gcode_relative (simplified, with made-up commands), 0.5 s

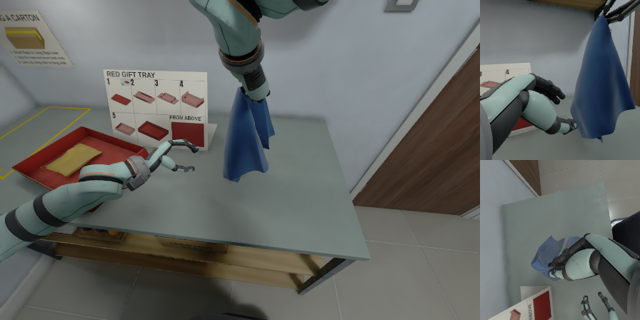R 562 55 1133, 81 33 -48, -24 -55 -80, 0, tips 12 32 106, 20 41 105, 6 41 107. L 496 197 958, 30 -76 -58, -90 -4 -42, 39, tips 12 -13 104, 18 -65 106, 4 -65 105. Base. Head 8 36. Camera 177 14 1313, 68 11 -73, 14 -99 -2

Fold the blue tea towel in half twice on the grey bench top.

T1 G91 G1 X8.7 Y-6.9 Z-0.8
T2 G91 G1 X-9.1 Y-40.9 Z-0.6 A10.4 B-16.5 C2.3 S39.5
